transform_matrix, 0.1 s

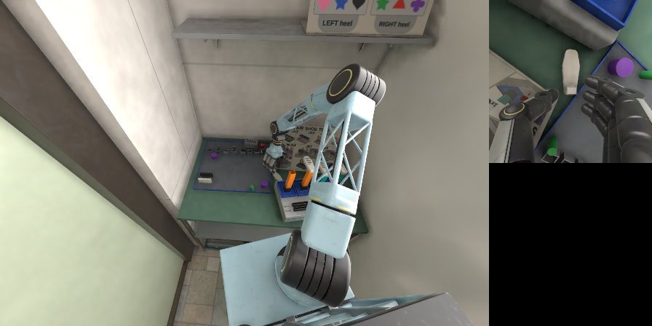R 658 -159 64, -22 5 -97, -30 95 12, 44, tips 0 -34 176, 30 33 178, 0 33 178, -30 33 178. Base. Camera 15 186 952, 62 -14 -77, -22 -98 0
matrix: -0.930 -0.296 -0.219 0.658 -0.313 0.948 0.051 -0.159 0.192 0.116 -0.974 0.064; gripper: 0.044; thumb: 0.000 -0.034 0.176; index: 0.030 0.033 0.178; middle: 0.000 0.033 0.178; ring: -0.030 0.033 0.178
base: 0.000 0.000 0.000

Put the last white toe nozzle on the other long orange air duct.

matrix: -0.930 -0.296 -0.217 0.657 -0.313 0.948 0.051 -0.159 0.191 0.115 -0.975 0.057; thumb: 0.000 -0.035 0.176; index: 0.030 0.032 0.179
